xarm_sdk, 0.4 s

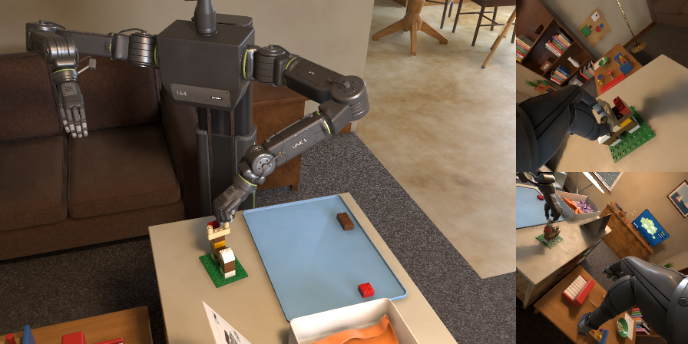R 440 -225 357, 0 0 -100, 79 61 0, 81, tips 13 -10 103, 18 89 104, 3 90 105, -11 90 102, -24 88 86. L 477 194 144, 1 0 -100, -69 73 0, 3, tips 12 -28 105, 15 -50 106, 6 -37 56, -8 -34 51, -17 -32 46. Base. Camera 1500 554 1054, -80 -21 -57, -26 96 1
right.set_servo_cartesian([440.3, -225.5, 357.4, 180.0, -0.1, 127.5])
right.set_gripper_position(850)
right.move_thumb(12.5, -10.3, 103.3)
right.move_index(17.7, 89.0, 104.3)
right.move_middle(3.3, 89.5, 105.3)
right.move_ring(-10.5, 89.9, 102.2)
right.move_little(-23.7, 87.9, 85.7)
left.set_servo_cartesian([476.9, 194.3, 143.7, -179.8, 0.4, -136.7])
left.set_gripper_position(32)
left.move_thumb(12.1, -28.0, 104.6)
left.move_index(14.7, -50.4, 105.9)
left.move_middle(5.6, -36.9, 56.0)
left.move_ring(-7.8, -33.9, 50.6)
left.move_little(-16.8, -32.1, 45.9)
base.move(0.0, 0.0, 0.0)

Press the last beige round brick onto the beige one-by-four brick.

right.set_servo_cartesian([440.3, -225.4, 357.5, 180.0, 0.0, 127.5])
right.move_index(17.8, 89.0, 104.3)
right.move_ring(-10.6, 89.9, 102.2)
left.set_servo_cartesian([475.4, 194.7, 143.4, -179.8, 0.4, -136.8])
left.set_gripper_position(3)
left.move_thumb(14.5, -42.7, 99.7)
left.move_index(16.1, -34.4, 99.8)
left.move_ring(-8.0, -34.1, 50.8)
left.move_little(-16.3, -32.0, 45.9)
